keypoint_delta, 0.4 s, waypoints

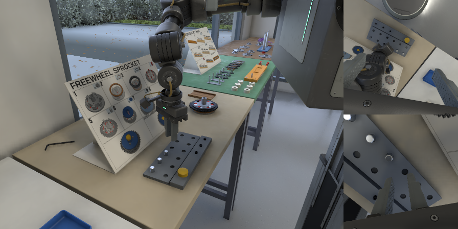R -2 410 654, 1 100 0, -58 0 82, 23. L 90 14 565, 0 100 0, -19 0 -98, 110. Base. Camera 1358, 0 45 89, 100 0 0

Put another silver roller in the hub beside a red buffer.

R483518470499501499499501499 L500500500 B500500500
